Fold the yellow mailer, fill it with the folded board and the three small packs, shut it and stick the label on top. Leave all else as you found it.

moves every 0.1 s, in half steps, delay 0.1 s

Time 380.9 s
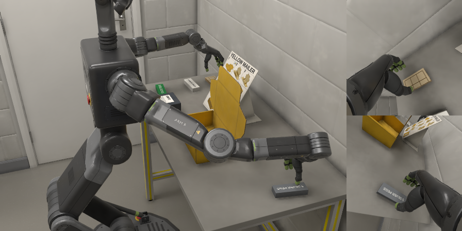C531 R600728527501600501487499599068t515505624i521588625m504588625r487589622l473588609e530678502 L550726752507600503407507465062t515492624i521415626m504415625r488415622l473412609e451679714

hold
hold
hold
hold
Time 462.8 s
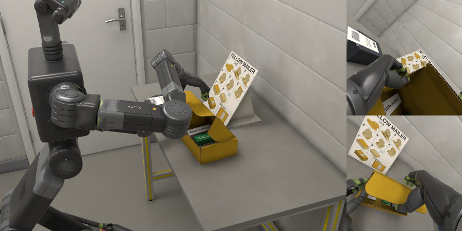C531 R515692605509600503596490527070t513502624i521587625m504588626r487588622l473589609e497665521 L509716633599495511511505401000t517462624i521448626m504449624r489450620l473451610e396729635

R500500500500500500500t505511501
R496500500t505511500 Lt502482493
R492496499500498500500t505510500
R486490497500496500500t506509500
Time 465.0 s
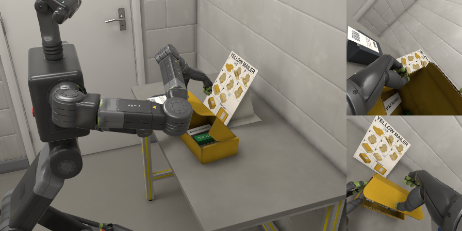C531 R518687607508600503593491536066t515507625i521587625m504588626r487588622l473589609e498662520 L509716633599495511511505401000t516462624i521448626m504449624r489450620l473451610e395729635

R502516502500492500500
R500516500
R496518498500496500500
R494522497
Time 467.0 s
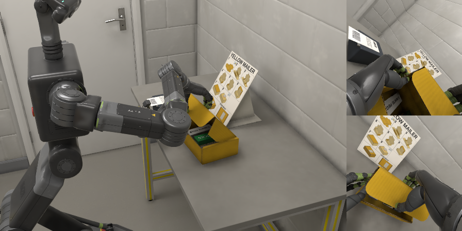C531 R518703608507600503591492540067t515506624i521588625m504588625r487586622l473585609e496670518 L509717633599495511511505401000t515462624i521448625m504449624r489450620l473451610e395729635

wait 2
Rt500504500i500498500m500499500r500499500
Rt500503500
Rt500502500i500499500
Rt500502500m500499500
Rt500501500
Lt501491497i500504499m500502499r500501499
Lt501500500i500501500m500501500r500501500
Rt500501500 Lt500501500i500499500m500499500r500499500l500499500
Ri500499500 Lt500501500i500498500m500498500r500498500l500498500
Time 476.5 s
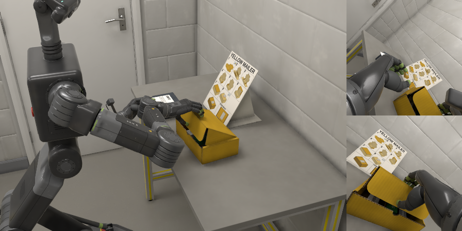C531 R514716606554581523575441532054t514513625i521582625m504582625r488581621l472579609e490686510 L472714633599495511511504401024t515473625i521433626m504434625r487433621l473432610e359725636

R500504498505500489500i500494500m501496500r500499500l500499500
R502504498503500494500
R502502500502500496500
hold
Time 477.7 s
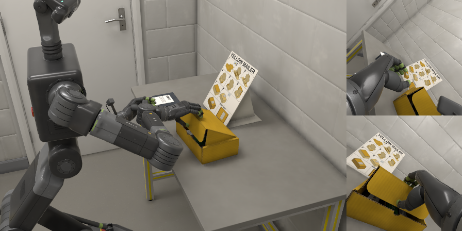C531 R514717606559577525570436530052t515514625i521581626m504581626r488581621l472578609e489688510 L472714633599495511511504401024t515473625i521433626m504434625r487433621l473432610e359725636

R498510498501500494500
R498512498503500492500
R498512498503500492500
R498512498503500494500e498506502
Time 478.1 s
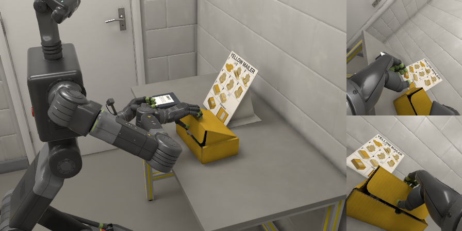C531 R513718606562573527567432529052t515514625i521580626m505581626r488581621l472578609e488690509 L472714633599495511511504401024t515473625i521433626m504434625r487433621l473432610e359725636

R498510498503500494500
R498508500501500494500
R500508500502500496500
hold
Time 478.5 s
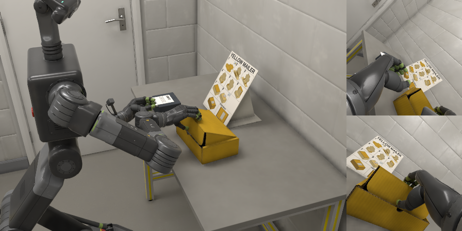C531 R513720605565570528565429528052t515514625i521580626m505581626r488581621l472578609e487691510 L472714633599495511511504401024t515473625i521433626m504434625r487433621l473432610e359726636

hold
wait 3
R502500500498500502500
R500500500496500504500
R500500500495500511500
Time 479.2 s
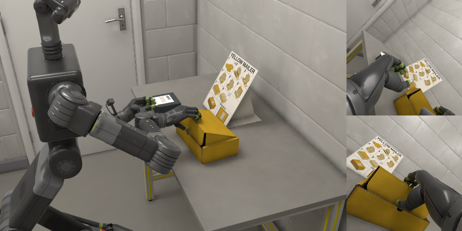C531 R513720605565570528565429528052t515514625i521580626m505581626r488581621l472578609e487691509 L472714633599495511511504401024t515473625i521433626m504434625r487433621l473432610e359726636

R500500498495500515500
R498502498492500519500
R498502498490500521500
R496504500490500523500m499497499r500499500e510484503
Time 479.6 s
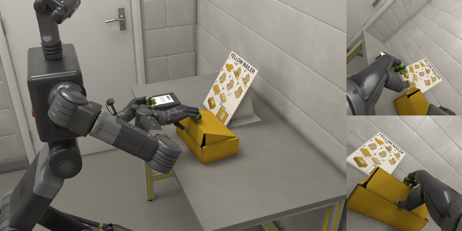C531 R512720605559577525571436530050t515515625i521580626m505581626r488581621l472578609e488690509 L472714633599495511511504401024t515473625i521433626m504434625r487433621l473432610e359726636

R496504500490500525500t500505499i500494499m499496499l500497500
R496504498490500525500t500505499l500496500
R496506498490498525500i500495500m500496500r500499500 L500498500
R502498500501500494500t500496501i500499501m500498501r500497500l500504500
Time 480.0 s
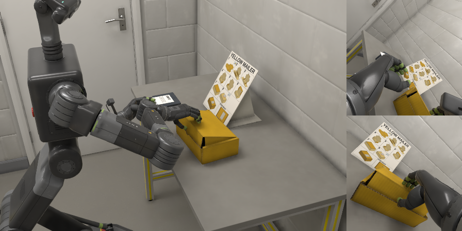C531 R511722605545587519580451534041t515521624i521577625m504579625r488580621l472576609e489687510 L472714633599495511511504401024t515473625i521433626m504434625r487433621l473432610e359726636

Rm501497500
Rm500499500
Rt500498500
Ri500500499m500501500
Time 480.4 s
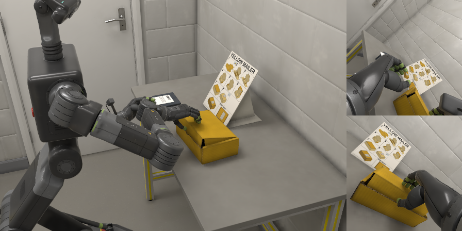C531 R511721605548586520579448534043t515518625i521576626m504576625r488577622l472579609e489688510 L472714633599495511511504401024t515473625i521433626m504434625r487433621l473432610e359726636

Rt500497500i500503499m500503500r500503500l500502500 L502500500
R500498500500500504500t500496500i500504500m500504500r500504500l500504500
R498500500499500506500l500503500
R496502498495500513500
R494504497494500517500e506488501
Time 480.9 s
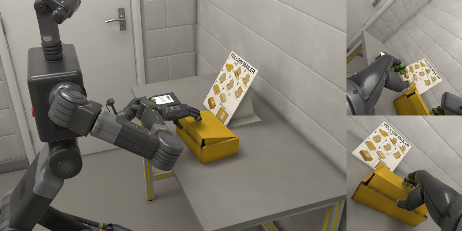C531 R511722605546587520580450534051t515514624i521580626m504580625r488581622l472583609e489688510 L472714633599495511511504401024t515473625i521433626m504434625r487433621l473432610e359726636

R494504497492500521500
R494508497492500521500
R496514496490500523500
R498516496490500523500
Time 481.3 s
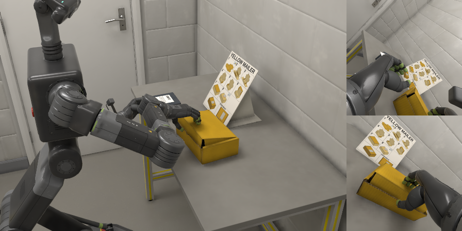C531 R509723604535593515585462536053t515514624i521581626m504583625r488581621l472583609e490686510 L472714633599495511511504401024t515473625i521433626m504434625r487433621l473432610e359726636

R500516498492500519500m500496500
R500514498495500515500
R500510498497500510500m500495500
R500508498497500506500
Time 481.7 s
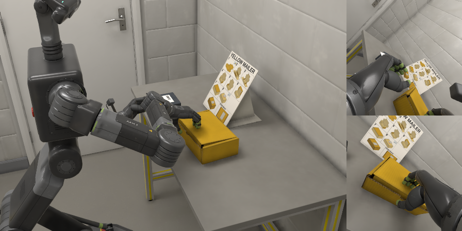C531 R508726604522597510589475538053t515513624i521581626m504583626r488581621l472583609e490685511 L472714633599495511511504401024t515473625i521433626m504434625r487433621l473432610e359726636

Rm500496499
hold
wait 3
R500502500
R500504500
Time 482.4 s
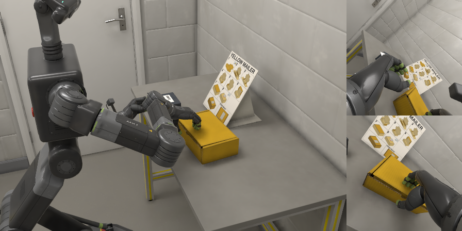C531 R508727603520598509590478538052t515513624i521580626m504579625r488581621l472583609e490686511 L472714633599495511511504401024t515473625i521433626m504434625r487433621l473432610e359726636

R500506498
R500508498m500499501
R500508500
R500508500
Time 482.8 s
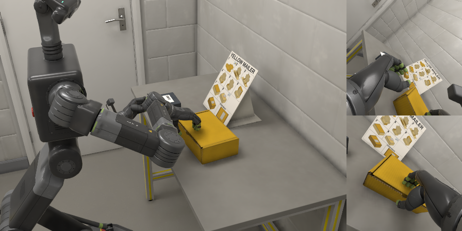C531 R508728603520598508590478538052t515513624i521580626m504580625r488581621l472583609e490686511 L472714633599495511511504401024t515473625i521433626m504434625r487433621l473432610e359726636

R500508502
R500508500m501500500
R500498500
R500498500
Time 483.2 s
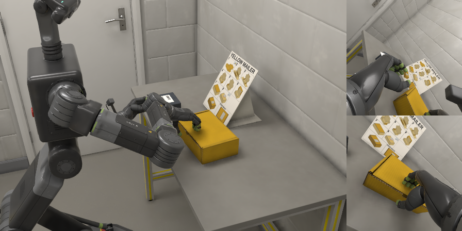C531 R508728603521597509590478538052t515513624i521580626m504579625r488581621l472583609e490687511 L472714633599495511511504401024t515473625i521433626m504434625r487433621l473432610e359726636

hold
Rm500501500
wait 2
R502494500 L498500500504500502500
R502488500500498500500 L496500502508500503500
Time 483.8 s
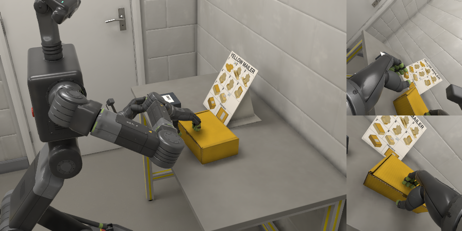C531 R508728603520598508590478538052t515513624i521580626m505580625r488581621l472583609e490687511 L472714633599495511511504401024t515473625i521433626m504434625r487433621l473432610e359726636

R502476500500494500500m499500500 L493500507515498505500
R502466498500492500500 L487500509521498506500
R506456495500488502500 L483502512529498509500
R507452493500484502500 L481504514533498511500
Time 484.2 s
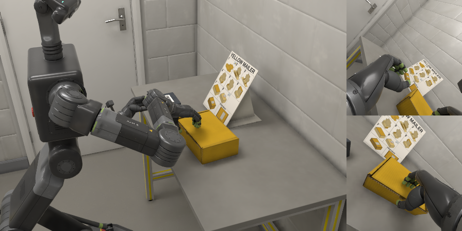C531 R508723603519598509588478542052t515513624i521580626m504580625r488581621l472583609e491685510 L470714635599497511511516402024t515473625i521433626m504434625r487433621l473432610e357725638

R515458491500480500500 L480506518535496511500
R519466488500476500500 L480508520535496511500
R527472485498474500500 L482508520535498511500
R535474483500472502500e506462455 L484508518535498511500
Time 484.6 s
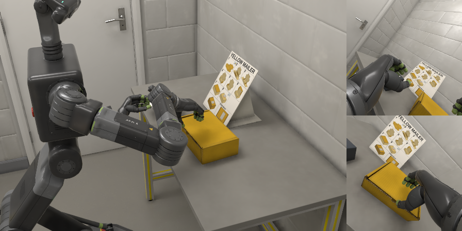C531 R511716601517598512581479555052t515513624i521580626m504580625r488581621l472583609e493679504 L466716639599502513511540409024t515473625i521433626m504434625r487433621l473432610e354722644

R540478482500470502500 L484510520535498511500
R544482480500470500500 L484510520535496511500
R546484480500470500500 L486508521533496511500
R546486482502470500500 L488510521533498511500
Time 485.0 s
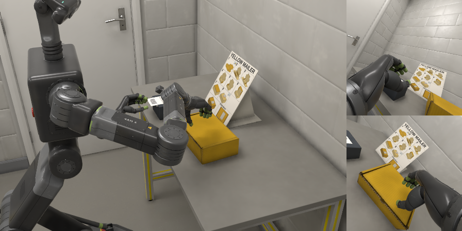C531 R519712598514598514568480570052t515513624i521580626m504580625r488581621l472583609e493672496 L462718643598507516509562422024t515473625i521433626m504434625r487433621l473432610e351718650

R545490484502470500500 L490512523535498511500
R543494486500470500500 L490514525535498511500
R541498486500470500500 L490514525535496511500
R537500488500470500500 L490516525535496513500
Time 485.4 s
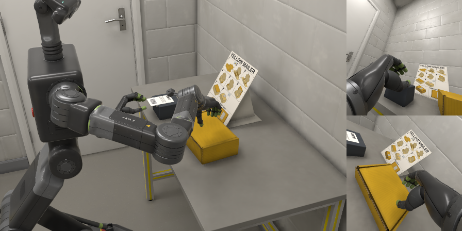C531 R528710595511598517552480583052t515513624i521580626m504580625r488581621l472583609e493666490 L460721648598510519504579439024t515473625i521433626m504434625r487433621l473432610e349714656

R535500489500470500500 L488518525535496513500
R535500491500472500500 L488520525535498511500
R535500491500470500500 L489520527535498511500
R533500493500470500500e504504520 L491520531535498511500
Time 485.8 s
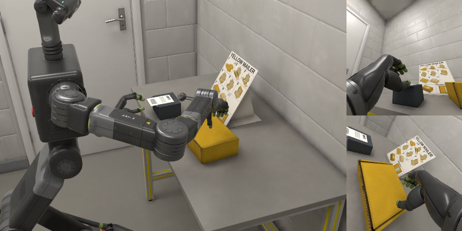C531 R535710593507598519534480592052t515513624i521580626m504580625r488581621l472583609e494664490 L458724653596512524498592461024t515473625i521433626m504434625r487433621l473432610e348711662

R531502493500472500500 L491520533533496511500
R530502495502474500500 L493518535533496511500
R524504496500476500500 L504516538531498511500
R518502498500480500500 L516512539527498509500
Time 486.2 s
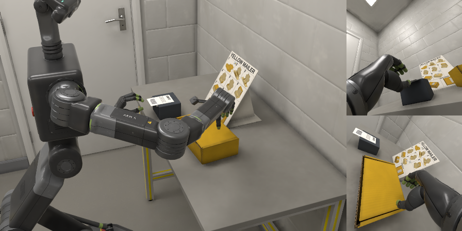C531 R541711592503598520516479596052t515513624i521580626m504580625r488581621l472583609e495666495 L456728660595514530491598483024t515473625i521433626m504434625r487433621l473432610e347706667

R512502499500486500500 L517508531519498506500
R506502499 L512504519512500503500
L507500507506500501500
R500498498500498500500
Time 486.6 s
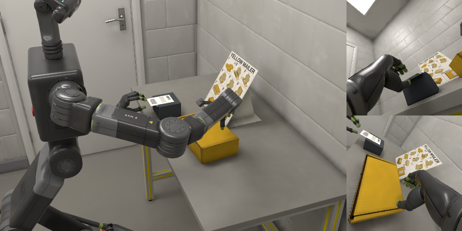C531 R544711592501598520508480598052t515513624i521580626m504580625r488581621l472583609e495667499 L459730666594513532488599496024t515473625i521433626m504434625r487433621l473432610e350705670

hold
hold
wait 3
L498498498
hold
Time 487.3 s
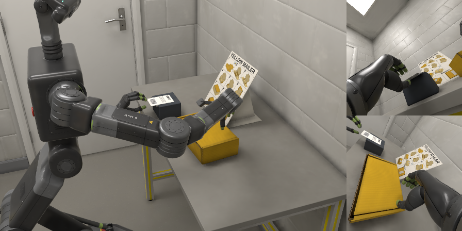C531 R544711592501598520507480598052t515513624i521580626m504580625r488581621l472583609e495668499 L459730666594513532487599496024t515473625i521433626m504434625r487433621l473432610e350705670

hold
hold
Rt500505500i500495500m500495500r500495500l500495500 L504498500
L510498501
Rt500505500i500495500m500495500r500495500l500495500 L518500504
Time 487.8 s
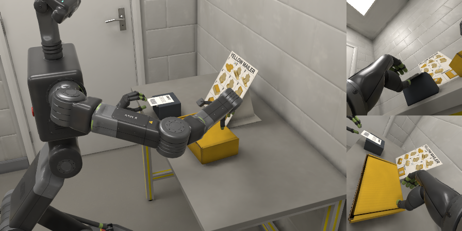C531 R544711592501598520507480598047t515516625i521578626m504577625r488578622l472580609e495668499 L459730666594513532487599496024t515473625i521433626m504434625r487433621l473432610e350705670

Rt500504500i500494500m500495500r500495500l500495500 L525500508
Rt500504500i500494500m500495500r500495500l500495500 L527500511
Rt500504500i500494500m500495500r500495500l500495500 L527500511
Rt500504500i500494500m500495500r500495500l500495500 L521500506
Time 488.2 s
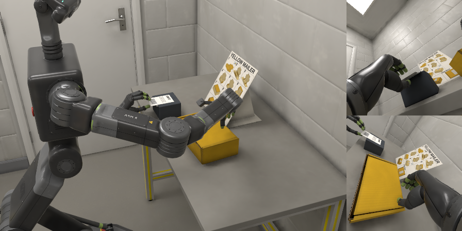C531 R544711592501598520507480598035t515521625i521570626m504571625r488572622l472573609e495668499 L464730668594513532487599496024t515473625i521433626m504434625r487433621l473432610e353707670

Rt500504500i500494500m500495500r500495500l500495500 L512500503
Rt500505500i500493500m500495500r500495500l501495500 L506500501
Rt500505500i500493500m500495500r500495500l501495500 L502498500
Rt500505500i500493500m500495500r500495500l500495500
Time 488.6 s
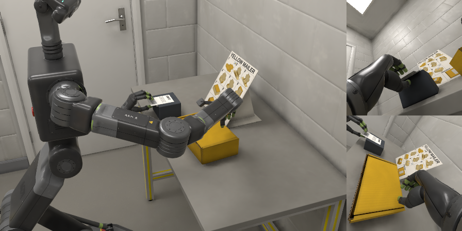C531 R544711592501598520507480598022t515526625i521562626m504565625r488565622l472567609e495668499 L467731669594513532487599496024t515473625i521433626m504434625r487433621l473432610e355708670

Rt500505500i500495500m500495500r500495500l500495500
Rt500505500m500495500r500495500l500495500
Rt500505500m500495500r500495500l500496500
Rt499505500l500497500 Lt500496500i500504500m500503500r500502500l500504500
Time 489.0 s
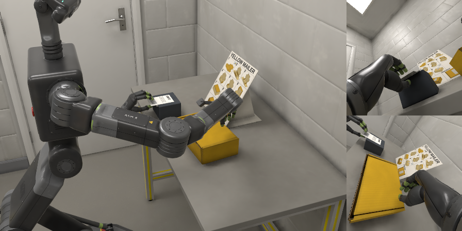C531 R544711592501598520507480598010t516532625i521556626m504558625r488559622l472560609e495668499 L467730669594513532487599496024t515473625i521433626m504434625r487433621l473432610e355708670

Rt500502499i500498499m500499500 Lt500494500i500506500m500505500r500504500l500506500
Rt500508497i499496498m500498499 Lt500494500i500507500m500505500r500504500l500506500
Rt500502500i499500500m501500500 Lt500495500i500507500m500505500r500504500l500506500
Ri500502501 Lt500495500i500507500m500505500r500504500l500506500
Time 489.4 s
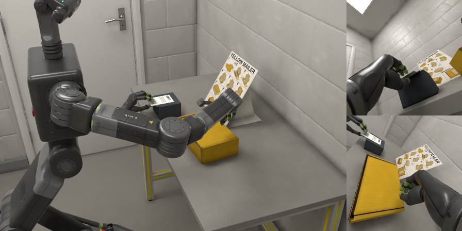C531 R544711592501598520507480598001t515539623i521553625m504555625r488556622l472558609e495668499 L467730669594513532487599496013t515467625i521440626m504439625r487437621l472438610e355708670

Rm500501500 Lt500495500i500507500m500505500r500504500l500506499
Lt500495500i500507500m500505500r500505500l500506499
Lt500494500m500505500r500505500l500504500
Li500504499r500505500l500503500
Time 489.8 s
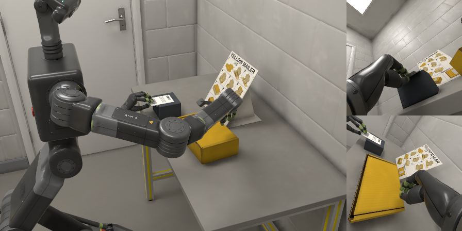C531 R544711592501598520507480598003t515537624i521556626m504556625r488556622l472558609e495668499 L467730669594513532487599496000t515461625i521447626m504445626r487443621l472446609e355708670

Lt500495498i500505498m500501499r500509500l500505500
Lt501490496i499508498
Lt501488495i499509497m500501499
Lt501487495m500501499r501503499
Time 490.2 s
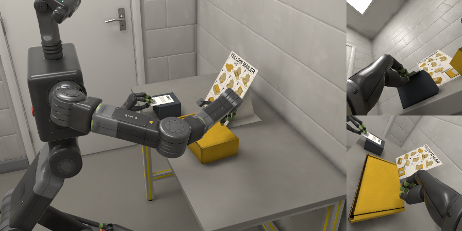C531 R544711592501598520507480598003t515537624i521556626m504556625r488556622l472558609e495668499 L467730669594513532487599496000t515461625i521449626m504447625r487450622l472451609e355708670

Lt501486495i499508497m500502499
hold
L500496498
L498492498
L498488498
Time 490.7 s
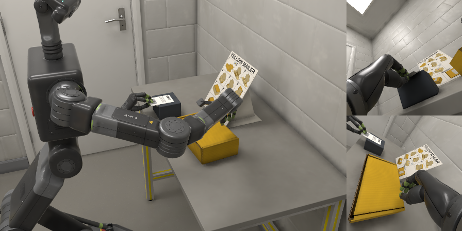C531 R544711592501598520507480598003t515537624i521556626m504556625r488556622l472558609e495668499 L467730669594513532487599496000t515460625i521449626m504448624r487450622l472451609e355708670

L498484496
L496482496
L493478495
L494476497
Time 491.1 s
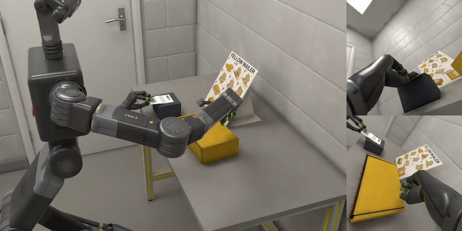C531 R544711592501598520507480598003t515537624i521556626m504556625r488556622l472558609e495668499 L466727669594514532487599496000t515460624i521449626m504447624r488451622l472451609e354707671

L498476496
L500478496t502489496m500503499r500501499
L500480496
L498482496
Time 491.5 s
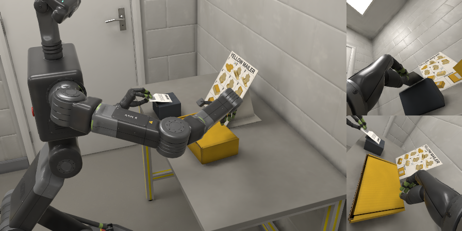C531 R544711592501598520507480598003t515537624i521556626m504556625r488556622l472558609e495668499 L466723668594514532487599496000t515459624i521449626m504447625r488453621l472451609e353705673

L498484496
L500488496
hold
hold
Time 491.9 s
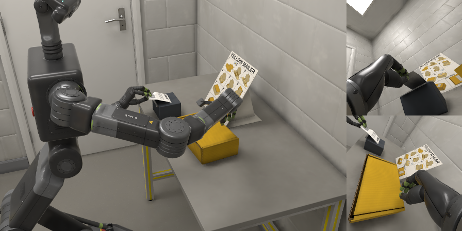C531 R544711592501598520507480598003t515537624i521556626m504556625r488556622l472558609e495668499 L466721668594514532487599496000t515459624i521449626m504447625r488453621l472451609e352703673

hold
L500492498
L500482498
L500466496500500498500
L501454492500500496500m500504498
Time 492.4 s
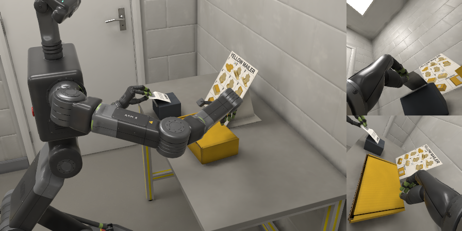C531 R544711592501598520507480598003t515537624i521556626m504556625r488556622l472558609e495668499 L466719668594513532487599496000t515459624i521449626m504447625r488453621l472451609e352703674

L505450487502498496500
L508454481502498496500
L513462473502498496500
L521472466
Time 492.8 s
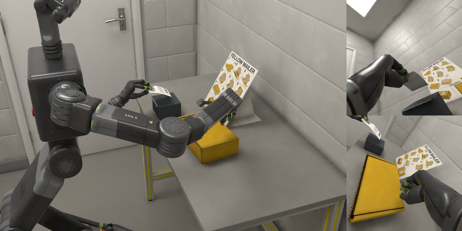C531 R544711592501598520507480598003t515537624i521556626m504556625r488556622l472558609e495668499 L467710666594511533490599496000t515460624i521449626m504447625r488453621l472451609e351702674

L528478459e517540470
L534482453502498498500
L539484446502498496500
L541486444
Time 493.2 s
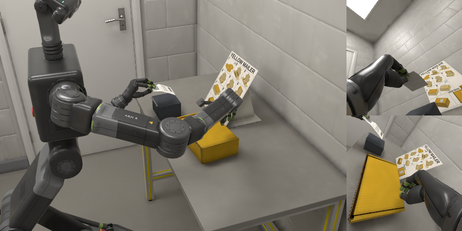C531 R544711592501598520507480598003t515537624i521556626m504556625r488556622l472558609e495668499 L472706658594510534491600496000t515460624i521449626m503448625r488453621l472451609e354709669

L543490442500500498500
L543492442
L543496444502498498500
L541498448
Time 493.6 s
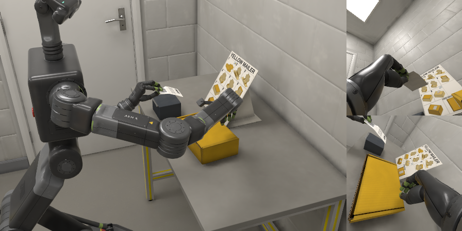C531 R544711592501598520507480598003t515537624i521556626m504556625r488556622l472558609e495668499 L481704647593508535493600496000t515460624i521449626m503448625r488453621l472451609e362718660

L540498452
L538498452500500500500
L536498452
L536498452500498500500
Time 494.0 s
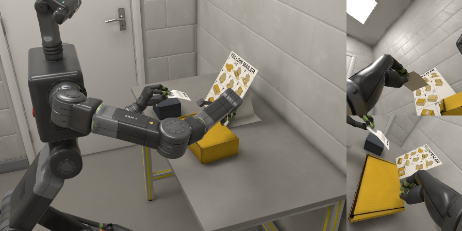C531 R544711592501598520507480598003t515537624i521556626m504556625r488556622l472558609e495668499 L489703637593507536494600497000t515460624i521449626m503448625r488453621l472451609e372725651

L537498450t502490497m501505498
L537500450
L536500452500498500500
L534500455
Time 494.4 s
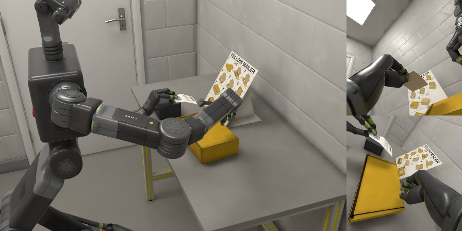C531 R544711591501598520507480598003t515537624i521556626m504556625r488556622l472558609e495668499 L497704627593507537494600497000t515460624i521449626m504448624r488453621l472451609e380728643

L536502454
L538506452e542504452
L540506452500498500500
L540506452
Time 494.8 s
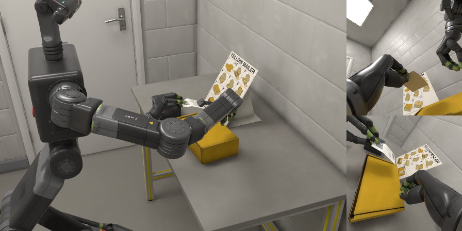C531 R544711591501598520507480598003t515537624i521556626m504556625r488556622l472558609e495668499 L505704618592506538494600497000t515460625i521449626m504448625r488453621l472451609e389730634

L536506458
L529508465
L520506476
L513502485
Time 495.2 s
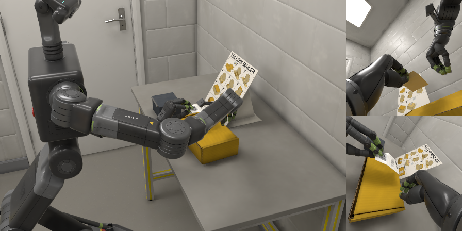C531 R544711591501598520507480598003t515537624i521556626m504556625r488556622l472558609e495668499 L512706609592506539494600497000t515460625i521449626m504448624r488453621l472451609e397730627

hold
L500498498
hold
hold
hold
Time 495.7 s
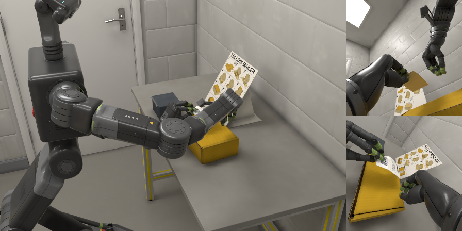C531 R544711591501598520507479598003t515537624i521556626m504556625r488556622l472558609e495668499 L515707607592507539494600497000t515460625i521449626m504448624r488453621l472451609e400729625

L496498502500498500500
hold
R498498502 L500498500498500502500
R498500504 L502498498
R499502508498500498500 L507498493496500504500
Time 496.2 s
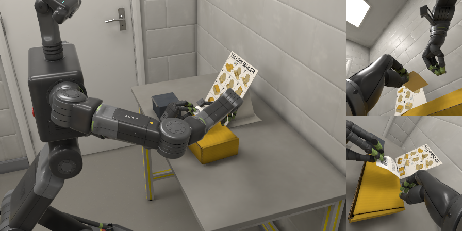C531 R544711591501598520507479598003t515537624i521556626m504556625r488556622l472558609e495668499 L515707607592508540493600497000t515460625i521449626m504448624r488453621l472451609e400729624

R501502510496500498500 L511500491497500506500
R501504512494498499500 L517502488497500510500
R501506514494498501500 L517504486495500511500e515498485
R502508516494498501500 L517506486495500513500
